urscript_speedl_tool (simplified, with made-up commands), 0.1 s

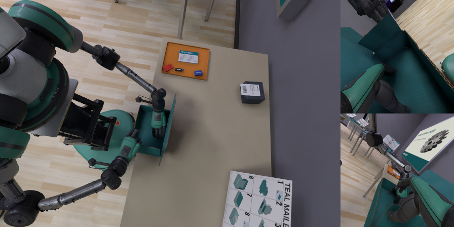R -135 823 148, 15 91 39, 32 -42 85, 62, tips 14 9 125, 24 86 125, 6 86 125, -10 40 66, -22 39 60. L -33 961 253, 1 100 -2, 4 2 100, 96, tips 16 10 122, 21 -105 124, 4 -107 125, -13 -107 121, -28 -104 102. Base. Camera 1756, 5 94 33, 100 -5 0

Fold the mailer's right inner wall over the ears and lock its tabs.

right: speedl(in_tool([-0.005, 0.016, 0.013, 0.00, 0.00, 0.00]), a=5)
right: rq_move(94)
right: set_thumb([0.000, 0.000, 0.000])
right: set_index([0.000, 0.000, 0.000])
right: set_middle([0.000, 0.000, 0.000])
right: set_ring([0.000, 0.000, 0.000])
right: set_little([0.000, 0.000, 0.000])
left: speedl(in_tool([0.000, 0.000, 0.000, 0.00, 0.00, 0.00]), a=5)
left: rq_move(26)
left: set_thumb([0.000, 0.000, 0.000])
left: set_index([0.000, 0.000, 0.000])
left: set_middle([0.000, 0.000, 0.000])
left: set_ring([0.000, 0.000, 0.000])
left: set_little([0.000, 0.000, 0.000])
set_base([0.000, 0.000, 0.00])
